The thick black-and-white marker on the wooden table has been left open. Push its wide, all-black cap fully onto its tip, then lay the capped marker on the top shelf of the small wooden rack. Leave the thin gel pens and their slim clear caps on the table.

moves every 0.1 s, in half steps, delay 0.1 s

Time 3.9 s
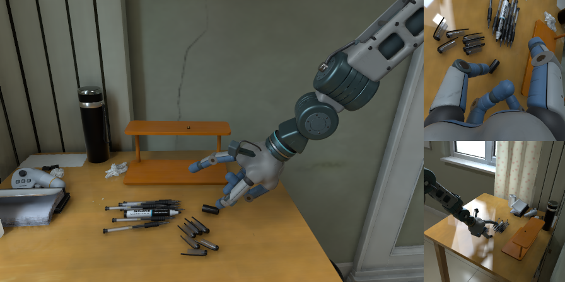C524 R515596388443580520533500594035t500473657i593500658m500527658r524500605e594486369

hold
R496508500
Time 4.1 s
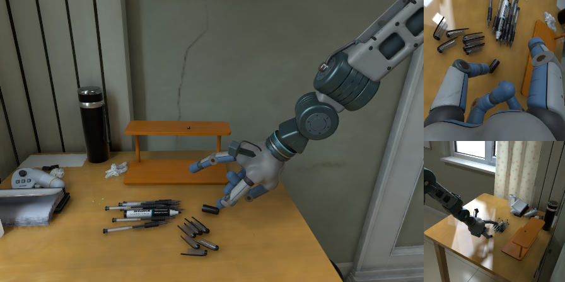C524 R515596388443580520533500594035t500473657i593500658m500527658r524500601e594486369

R489522500r500500499
R483530501
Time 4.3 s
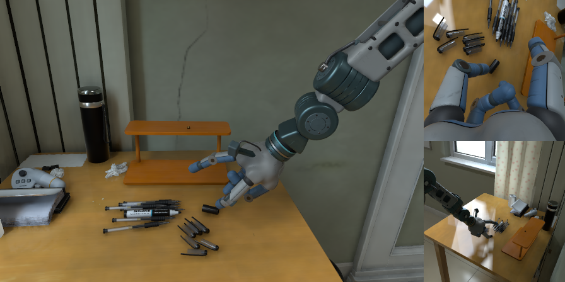C524 R515596388443580520533500594035t500473657i593500658m500527658r524500599e594486369

R486528502
R488522503
